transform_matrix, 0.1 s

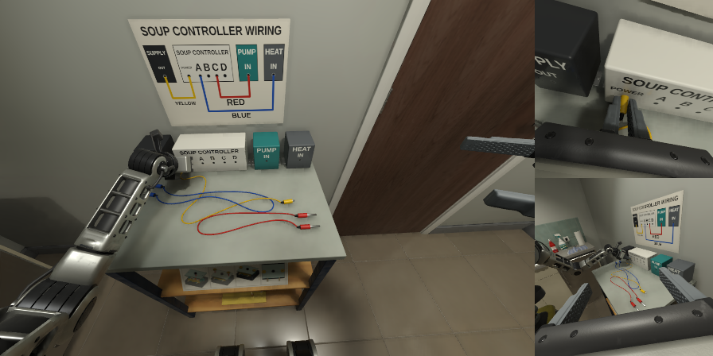R 289 -312 1146, 47 87 -14, 88 -48 3, 110. L 618 260 895, 75 0 -66, 0 -100 0, 13. Base. Camera 123 -4 1306, 71 -4 -70, -5 -100 0
right matrix: 0.044 0.879 0.475 0.289 0.135 -0.476 0.869 -0.312 0.990 0.026 -0.140 1.146; gripper: 0.110
left matrix: 0.662 0.000 0.750 0.618 0.001 -1.000 -0.001 0.260 0.750 0.002 -0.662 0.895; gripper: 0.013
base: 0.000 0.000 0.000

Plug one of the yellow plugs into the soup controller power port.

right matrix: 0.043 0.879 0.475 0.288 0.135 -0.476 0.869 -0.312 0.990 0.027 -0.139 1.146
left matrix: 0.668 0.000 0.744 0.615 0.001 -1.000 0.000 0.260 0.744 0.001 -0.668 0.896; gripper: 0.030
